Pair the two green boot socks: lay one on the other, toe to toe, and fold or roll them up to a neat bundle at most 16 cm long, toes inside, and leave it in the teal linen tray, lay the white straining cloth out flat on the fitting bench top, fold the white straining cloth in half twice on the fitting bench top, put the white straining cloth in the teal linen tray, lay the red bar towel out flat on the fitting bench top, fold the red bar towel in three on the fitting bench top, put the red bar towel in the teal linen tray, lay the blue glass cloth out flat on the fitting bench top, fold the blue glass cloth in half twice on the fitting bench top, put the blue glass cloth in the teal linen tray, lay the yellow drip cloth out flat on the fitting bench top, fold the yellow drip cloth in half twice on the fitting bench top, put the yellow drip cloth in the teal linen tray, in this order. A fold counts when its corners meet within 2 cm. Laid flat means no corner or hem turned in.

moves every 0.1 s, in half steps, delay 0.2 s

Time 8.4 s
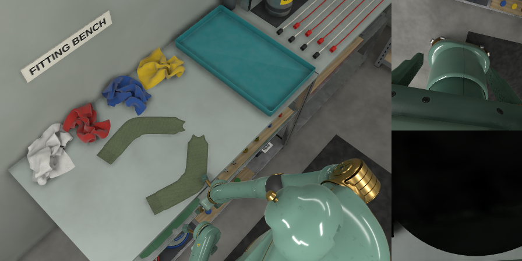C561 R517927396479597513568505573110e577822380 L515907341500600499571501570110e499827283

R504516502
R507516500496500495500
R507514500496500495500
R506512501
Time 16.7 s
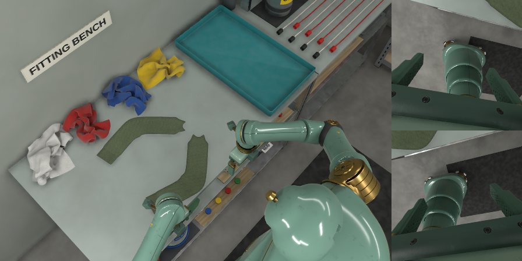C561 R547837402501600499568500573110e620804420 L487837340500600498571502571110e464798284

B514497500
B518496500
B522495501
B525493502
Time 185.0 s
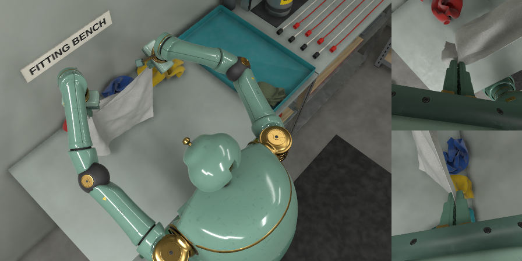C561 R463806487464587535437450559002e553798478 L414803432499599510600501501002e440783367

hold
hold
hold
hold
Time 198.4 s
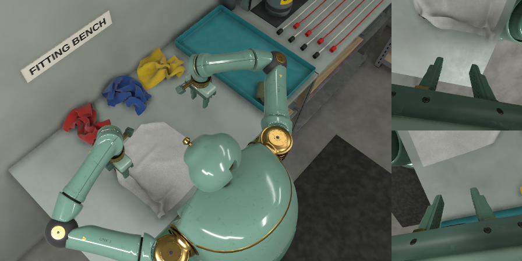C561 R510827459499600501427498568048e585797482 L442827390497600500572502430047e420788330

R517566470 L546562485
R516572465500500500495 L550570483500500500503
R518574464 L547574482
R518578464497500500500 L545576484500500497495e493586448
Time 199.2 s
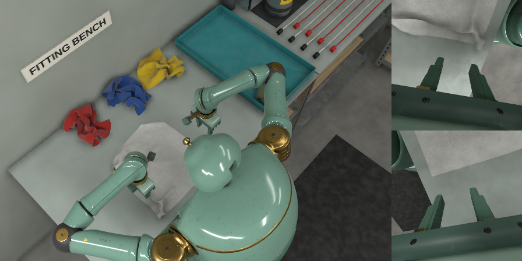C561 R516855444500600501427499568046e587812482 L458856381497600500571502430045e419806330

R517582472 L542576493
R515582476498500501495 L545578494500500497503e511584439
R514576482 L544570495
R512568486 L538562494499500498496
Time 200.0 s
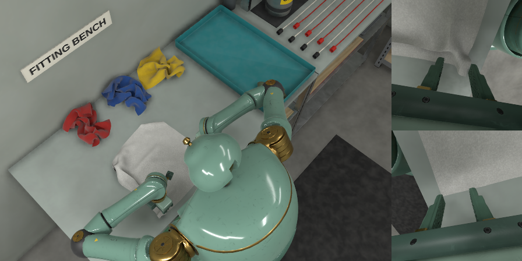C561 R520884433500600501426500567044e588832476 L472885377498600500571501429044e425832332

hold
hold
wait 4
L507500500
hold
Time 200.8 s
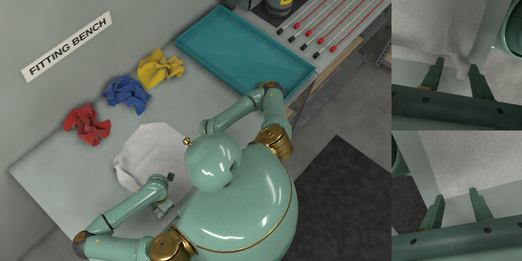C561 R520886432500600501426499567044e588834476 L472887377497600500571502429044e426834332

hold
hold
R506516501 L506508505
R506524498500502500500 L505514506
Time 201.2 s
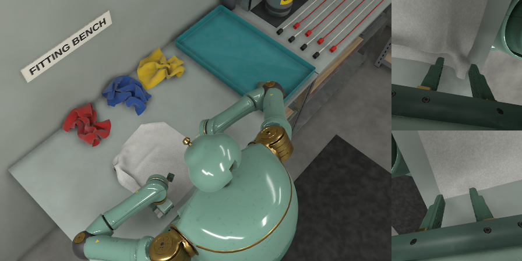C561 R520886432500600501426499567044e588834476 L472887377497600500571502429044e426834331

R508528497 L504516505
R509528498 L505514506
R509526498e441524492 L505514506e500516437
R506524498 L505514506
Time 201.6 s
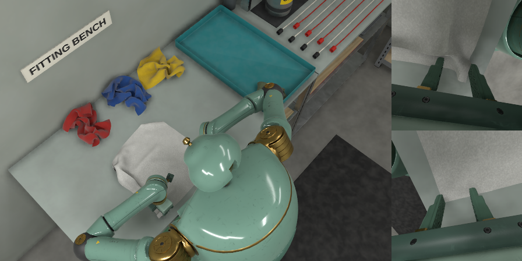C561 R521889432500600501427499568044e588836475 L471889377498600500571502429044e426836330

R504518499 L504510505
L507504502499498498500
hold
hold
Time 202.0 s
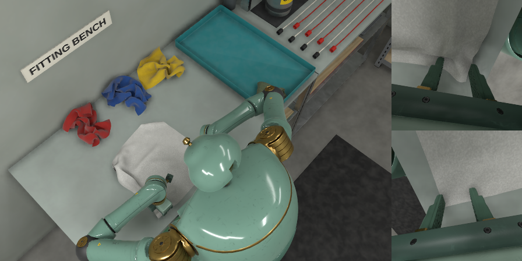C561 R521892431500600501427499568044e589838473 L471892378498600500571502429044e427839329

R504508502
R504510502 L507502502
R504512502 L507506502
R505512504 L508506501
R505512504 L508506501
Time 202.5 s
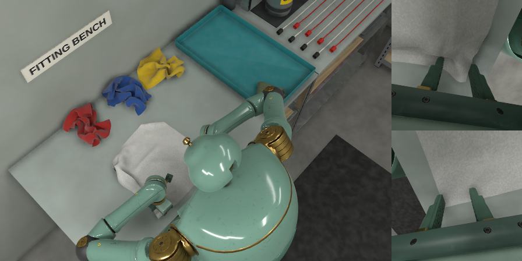C561 R521893431500600501427499568044e589839473 L471892378498600500571501430044e427839329

R505512504
R504512502 L508504501
R504512502 L508506501
R505512504497502500496 L507506502500500500496
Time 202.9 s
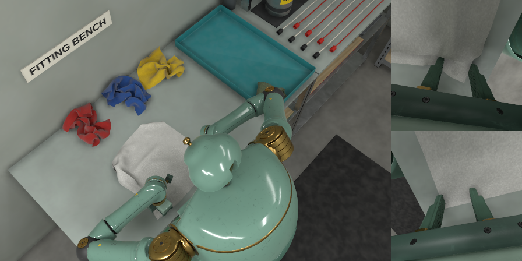C561 R521894431500600501427499568044e589839473 L471893378498600500571502430044e428840328

L507506502
R505512504500500500500
hold
R505512504500500500497 L507504502497500500496
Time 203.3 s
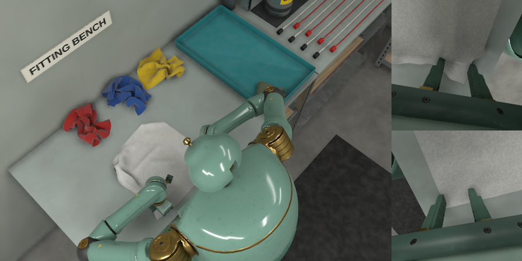C561 R521894431500600501427500568040e589839473 L471894378498600501571502430040e428840328

hold
hold
R505510504
R505510504498500501496 L508504501500500500497
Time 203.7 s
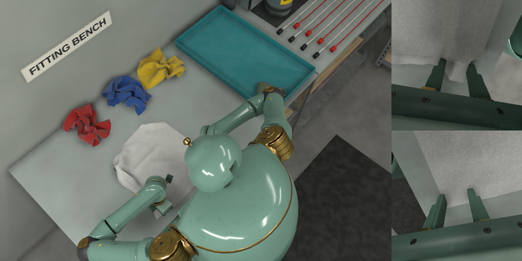C561 R521894431500600501427499568037e589839473 L471894378498600500571501430036e428840328

R505512504
hold
hold
R505512504499502498496 L508506501499498498497
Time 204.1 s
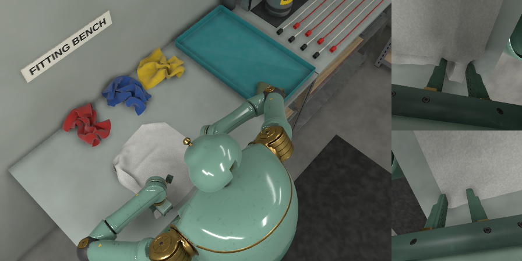C561 R521894431500600501426499568033e589839473 L471894378497600500571502429033e428840328

hold
R505510504500500500500 L507504502
hold
R505512504500500500497 L507504502497500500496
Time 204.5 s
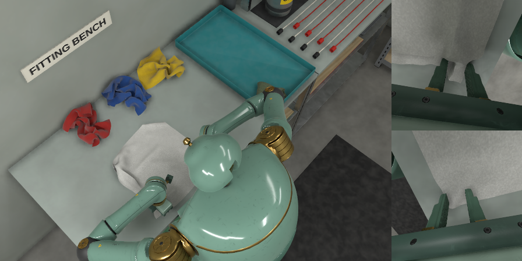C561 R521894431501600501427500568030e589839473 L471894378498600500571502430030e428840328

hold
hold
hold
R505512504498502501496 L508504501500500500497
L508506501
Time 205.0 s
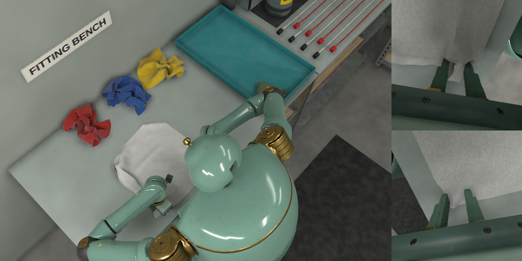C561 R521894431500600501427499568027e588839473 L471894378498600500571501430026e428840328

hold
L508504501
R505510504499500498496 L508504501499500498496
hold
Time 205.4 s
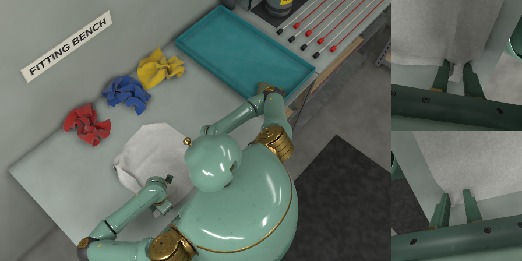C561 R521894431500600501427499568024e589839473 L471894378497600500571502430023e428840328

R505512504
hold
R505512504498500501496 L507506502497498500497
hold
L508504501
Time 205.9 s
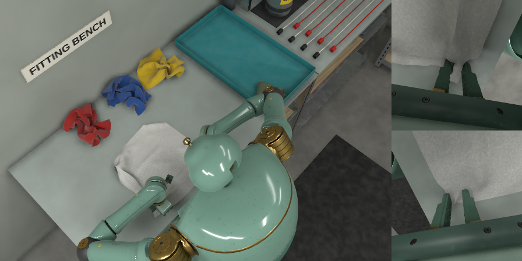C561 R521894431501600501427500568020e589839473 L471894378498600500571502429019e428840328

hold
R506512505500500500496 L508504501499500498496
hold
L508506501
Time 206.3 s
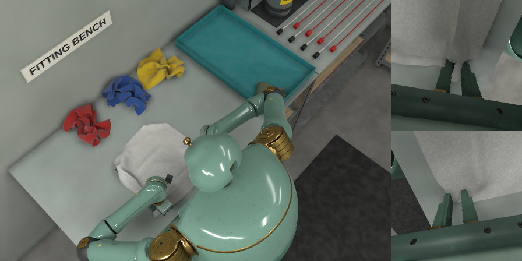C561 R521894431500600501427500568013e589839473 L471894378498600500571502430013e428840328

R505512504
R505512504499502498497 L507504502499500498497
L507504502499500498497
hold
L508506501
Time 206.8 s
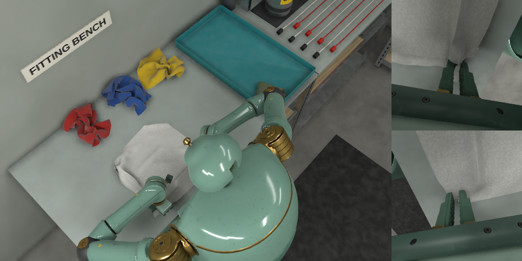C561 R521894431500600501427500568010e589839473 L471894378498600500571502430011e428840328

R505512504500500500497 L508506501498500501497
L508504501
R505512504498500501503
hold
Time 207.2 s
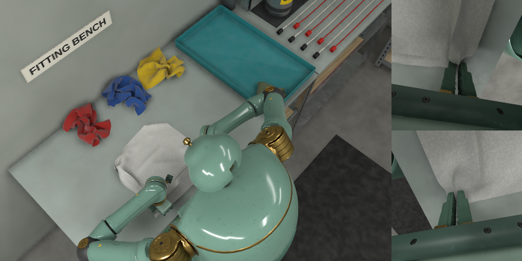C561 R521894431500600501427500568005e589839473 L471894378497600500571502430006e428840328

R505510504500500500497 L508504501499500498497
R505512504
R505512504499500498505 L508506501499498498505
R505504504500500500500 L506500501500500500500
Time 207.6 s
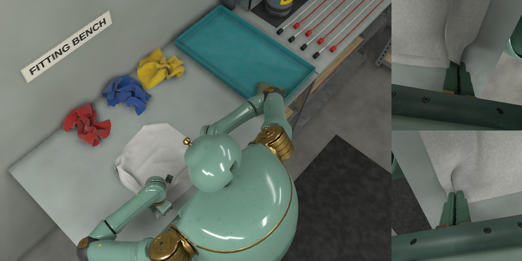C561 R521894431500600501427499568002e589839473 L471894378498600500571502429002e428840328

hold
hold
R504508502
hold
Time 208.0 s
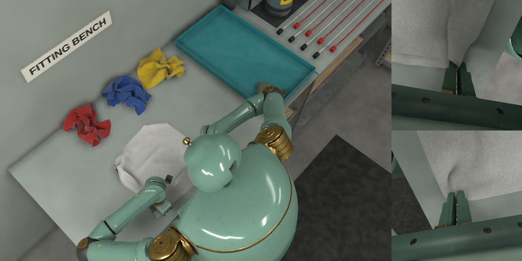C561 R521893431500600502426499568004e589839473 L470894378497600501571502429004e428840328

R504508502498500501497 L508500501497500500497
hold
R505506504500500500505
L508500504500498500505
hold
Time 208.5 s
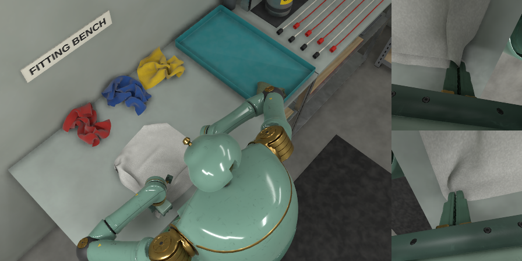C561 R521893431500600502426499568002e589839473 L470893378497600500571502429002e428840328

R504508502498502501500 L508500501499500498497
hold
L508500501500500500505
hold
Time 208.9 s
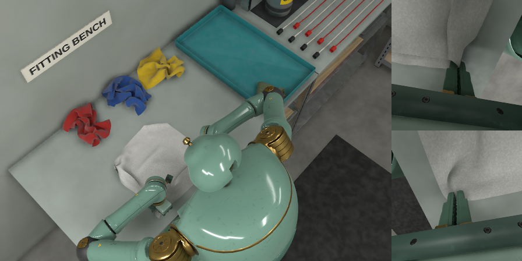C561 R521893431500600502426499568003e588839473 L470893378497600500571502429002e428840328

L508502501499500498497
hold
L507500502497500500505
R505508504498500501495 L507500502498500501495
